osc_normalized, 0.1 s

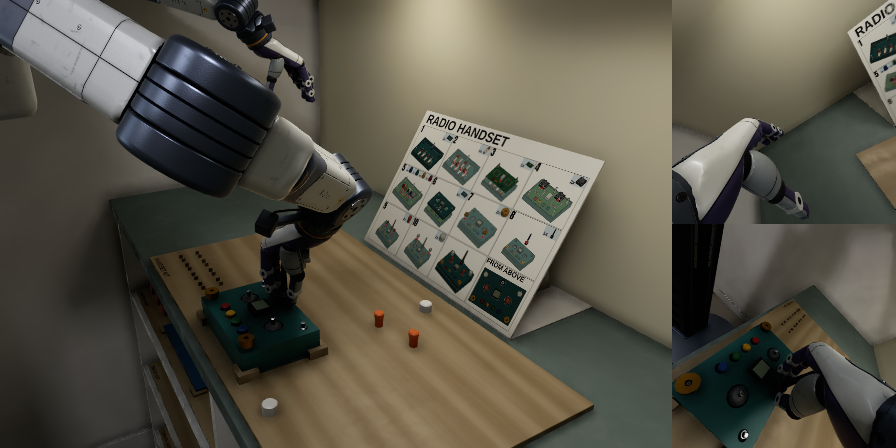R 390 -272 68, 0 -1 -100, -12 99 -1, 11, tips 15 33 124, 24 59 125, 6 59 125, -10 41 58, -21 40 53. L 664 167 268, 0 0 -100, -100 1 0, 96, tips 15 12 123, 21 -106 124, 4 -106 125, -13 -106 122, -28 -104 102. Base. Camera 21 -934 509, 53 75 -39, 82 -58 0

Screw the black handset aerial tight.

[0.000, -0.003, -0.006, -0.009, -0.010, -0.248, 1.00, 0.000, 0.000, 0.000, 0.000, 0.000, 0.000, 0.000, 0.000, 0.000, 0.000, 0.000, 0.000, 0.000, 0.000, 0.000, 0.000, 0.000, 0.000, 0.000, 0.000, 0.000, -1.00, 0.000, 0.000, 0.000, 0.000, 0.000, 0.000, 0.000, 0.000, 0.000, 0.000, 0.000, 0.000, 0.000, 0.000, 0.000, 0.000, 0.000, 0.000]
